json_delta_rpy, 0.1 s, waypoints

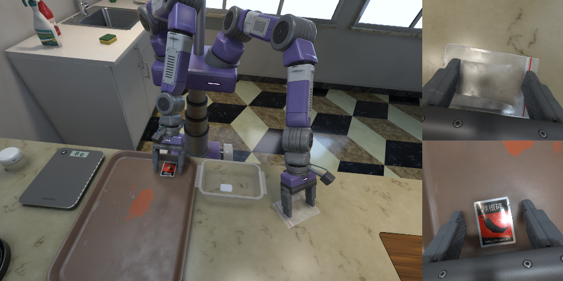R 545 -35 21, 48 0 -87, -1 -100 0, 75. L 643 400 22, 46 24 -85, 47 -88 0, 82. Camera 954 107 603, -69 0 -72, -7 99 7

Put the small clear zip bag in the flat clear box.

{"right": {"position": {"x": 0.2, "y": -0.1, "z": 0.0}}, "left": {"position": {"x": 0.0, "y": 0.0, "z": -6.0}}}
